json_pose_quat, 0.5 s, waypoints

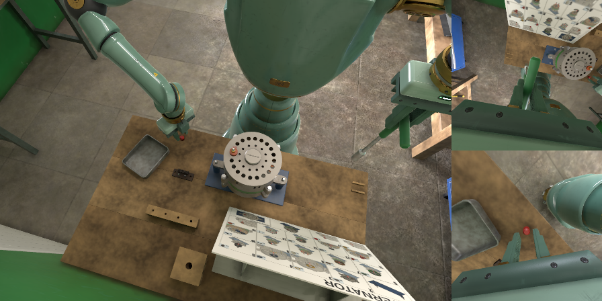R 321 -279 798, 0 0 -100, -87 49 0, 26. L 360 219 1172, 0 0 -100, 1 -100 0, 14. Base. Camera 675 -20 1574, -40 -11 -91, -28 96 0
{"right": {"position": [0.321, -0.279, 0.798], "rotation": [0.002, 0.503, -0.864, 0.001], "gripper": 0.026}, "left": {"position": [0.360, 0.219, 1.172], "rotation": [0.001, -1.000, -0.006, 0.001], "gripper": 0.014}, "base": [0.000, 0.000, 0.000]}

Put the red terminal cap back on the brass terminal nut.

{"right": {"position": [0.322, -0.280, 0.775], "rotation": [0.001, 0.504, -0.864, 0.001]}, "left": {"position": [0.360, 0.219, 1.173], "gripper": 0.000}}
